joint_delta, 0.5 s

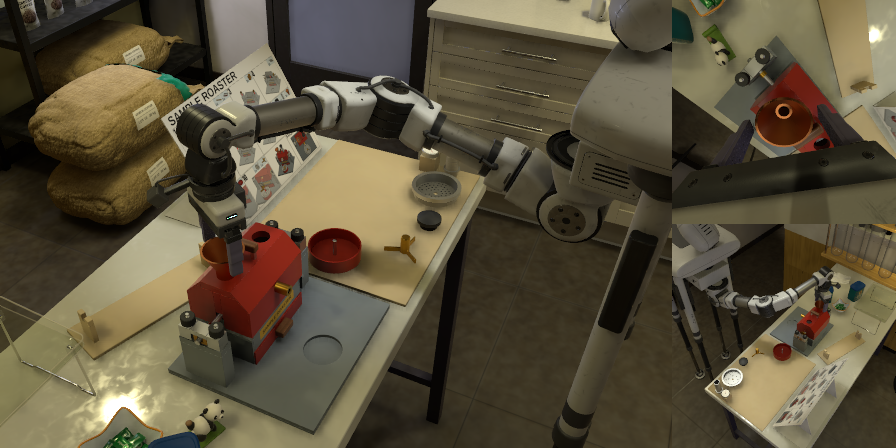R joints -4 107 -83 72 -76 102 11, 687 394 233, 1 0 -100, 92 -39 1, 89. Torso joints 685. Base. Camera 73 991 947, 43 -66 -62, -84 -55 0

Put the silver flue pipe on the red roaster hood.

R525524522511520523499500 B500500500
